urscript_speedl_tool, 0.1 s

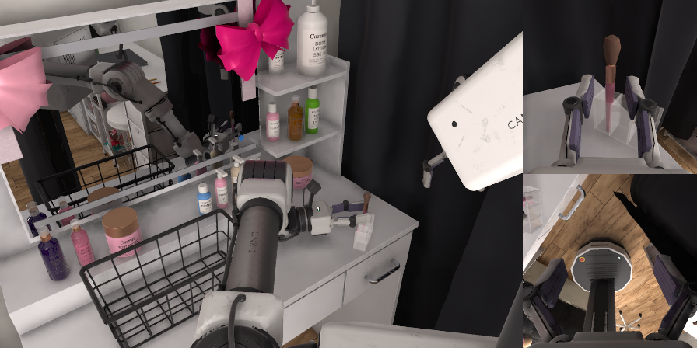R 400 544 783, 0 100 0, 99 0 -16, 96. L 231 666 858, 99 -5 9, 10 0 -100, 37. Camera 743, -1 54 84, 100 3 0

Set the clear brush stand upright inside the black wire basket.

speedl(in_tool([0.000, 0.000, 0.000, 0.00, 0.00, 0.00]), a=5) # right
rq_move(0) # right
speedl(in_tool([0.066, 0.000, -0.068, 0.09, -0.11, -0.04]), a=5) # left
rq_move(118) # left
